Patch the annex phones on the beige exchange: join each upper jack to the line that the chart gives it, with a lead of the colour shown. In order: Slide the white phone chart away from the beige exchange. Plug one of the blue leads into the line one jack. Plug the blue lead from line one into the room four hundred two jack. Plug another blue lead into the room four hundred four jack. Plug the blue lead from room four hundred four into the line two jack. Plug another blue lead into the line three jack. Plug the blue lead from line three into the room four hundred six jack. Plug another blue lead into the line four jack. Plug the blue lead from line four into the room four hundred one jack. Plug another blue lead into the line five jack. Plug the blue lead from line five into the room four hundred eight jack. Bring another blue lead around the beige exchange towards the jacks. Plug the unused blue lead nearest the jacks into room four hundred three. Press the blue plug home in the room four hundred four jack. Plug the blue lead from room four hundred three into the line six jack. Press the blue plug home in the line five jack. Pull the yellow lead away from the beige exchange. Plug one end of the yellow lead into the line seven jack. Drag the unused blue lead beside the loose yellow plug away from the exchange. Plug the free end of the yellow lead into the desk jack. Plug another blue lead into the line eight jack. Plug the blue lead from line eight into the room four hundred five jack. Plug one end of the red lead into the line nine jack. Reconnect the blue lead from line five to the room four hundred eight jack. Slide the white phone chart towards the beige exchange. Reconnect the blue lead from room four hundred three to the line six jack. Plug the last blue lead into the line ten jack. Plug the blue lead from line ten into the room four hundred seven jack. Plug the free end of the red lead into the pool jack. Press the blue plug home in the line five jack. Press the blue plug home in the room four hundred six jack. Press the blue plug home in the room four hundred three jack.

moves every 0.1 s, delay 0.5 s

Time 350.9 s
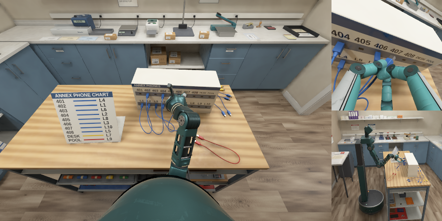C551 R518624374522542588596506473009t500492652i491495633m484509655e510647272 E500550

R472501502501488513500
R473501503501489514500
R475501503501490514500
R475502503501490515500
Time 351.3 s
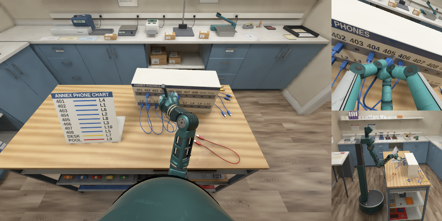C551 R504623374499539592597522492009t500492652i491495633m484509655e510647271 E500550

R475502503500490515500
R474503503499491515500
R472503503499491515500
R471504503499491515500
